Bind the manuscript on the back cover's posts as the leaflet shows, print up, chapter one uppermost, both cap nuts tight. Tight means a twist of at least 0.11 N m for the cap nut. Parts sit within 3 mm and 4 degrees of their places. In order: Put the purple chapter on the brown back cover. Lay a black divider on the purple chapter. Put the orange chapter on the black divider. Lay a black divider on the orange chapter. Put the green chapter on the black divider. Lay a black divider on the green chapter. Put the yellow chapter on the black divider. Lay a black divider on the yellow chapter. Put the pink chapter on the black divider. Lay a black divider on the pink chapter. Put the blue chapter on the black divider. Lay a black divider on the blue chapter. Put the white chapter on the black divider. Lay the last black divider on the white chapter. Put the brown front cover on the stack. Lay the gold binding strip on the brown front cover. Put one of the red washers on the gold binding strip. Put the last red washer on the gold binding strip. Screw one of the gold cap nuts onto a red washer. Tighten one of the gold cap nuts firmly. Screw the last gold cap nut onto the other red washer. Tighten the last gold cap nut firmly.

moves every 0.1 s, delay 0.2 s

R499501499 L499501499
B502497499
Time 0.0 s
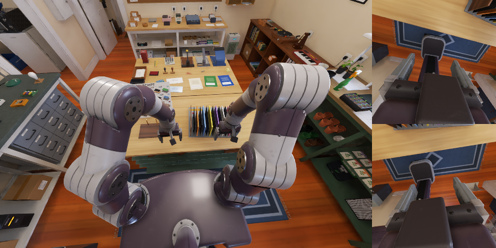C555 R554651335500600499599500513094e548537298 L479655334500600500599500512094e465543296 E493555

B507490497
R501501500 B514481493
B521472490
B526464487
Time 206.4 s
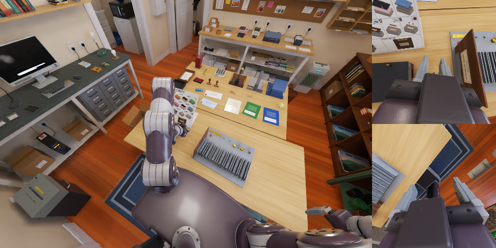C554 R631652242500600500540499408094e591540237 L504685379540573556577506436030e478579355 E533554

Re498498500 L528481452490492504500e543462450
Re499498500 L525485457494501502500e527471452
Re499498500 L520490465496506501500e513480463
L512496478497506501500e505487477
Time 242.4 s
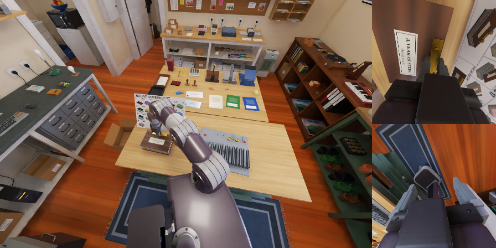C553 R596653144500600500460500408094e566540169 L446708383500600500523500597021e475601348 E580553

hold
hold
hold
hold
hold
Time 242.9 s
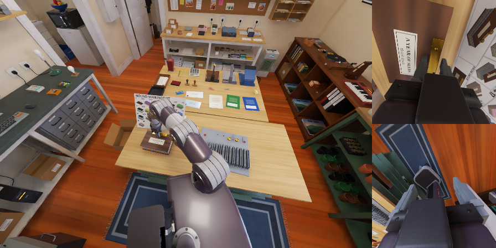C553 R596653144500600500460500408094e566540169 L446709383500600500523500597035e475601348 E580553

hold
L501496499
L501488499
L506481499501501500500
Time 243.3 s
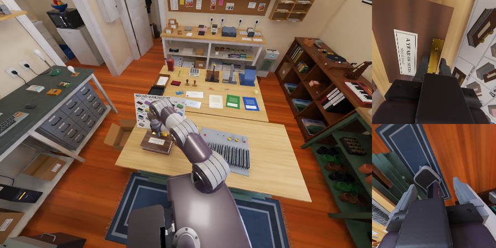C553 R596653144500600500460500408094e566540169 L446709383500600500523500597031e475601348 E580553

L518478500
L533480502500505500500
L550487503499511500500
L562494504499515500500
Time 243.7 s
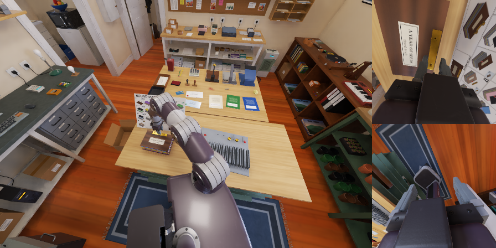C553 R596653144500600500460500408094e566540169 L451700384500600501525499597031e478592347 E580553

L565499504499517500500
L565502504500518499500
L565504504500518499500
L564506504500518499500
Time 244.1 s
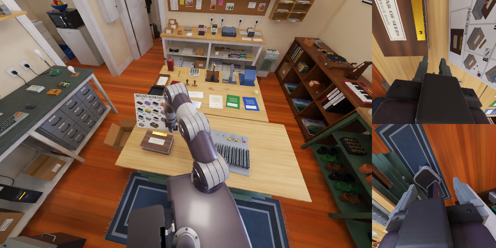C553 R596653144500600500460500408094e566540169 L477697386499600500546500589031e491583352 E580553

L565509504500518499500
L565510505500518499500
L564513504500518499500
L563516504500518499500
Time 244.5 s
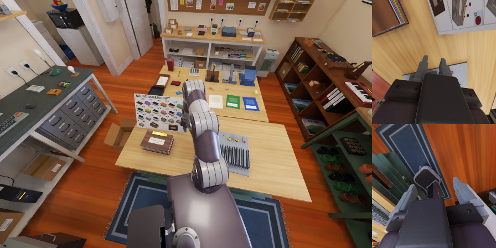C553 R596653144500600500460500408094e566540169 L505700389499600501568500573031e509582357 E580553

L562520504500517499500
L554523503500514499500
L541526502500508499500
L526524502500504499500
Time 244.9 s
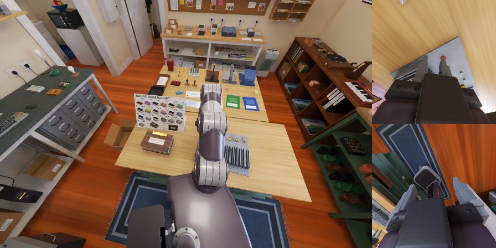C553 R596653144500600500460500408094e565540169 L532707391499600500585501553031e528588359 E580553

L511517501
L503510500
L501505499
L500502499
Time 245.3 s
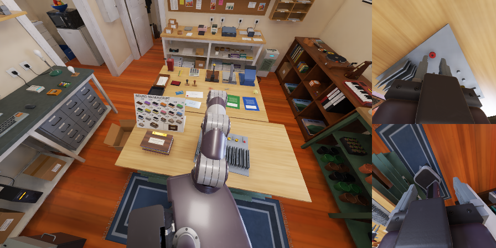C553 R596653144500600500460500408094e565540169 L541716392500600499588501548031e536598360 E580553

hold
hold
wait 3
L499500499
L498500499
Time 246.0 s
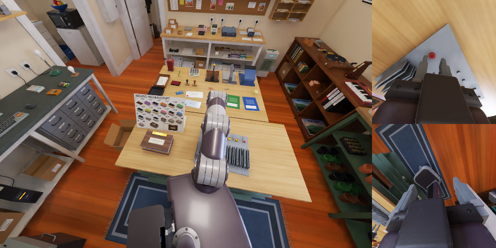C553 R596653144500600500460500408094e565540169 L541716392500600500588500548031e537599361 E580553

hold
hold
hold
L498508498
L496516497
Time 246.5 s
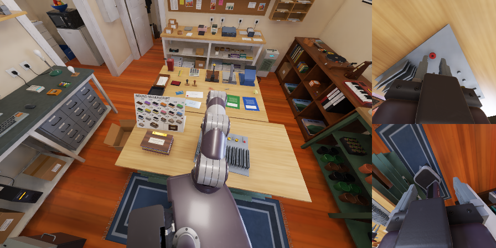C553 R596653144500600500460500408094e565540169 L541716392500600500588500548031e536598361 E580553

L497517497
L499514499
L499510499
L500505500501500500469
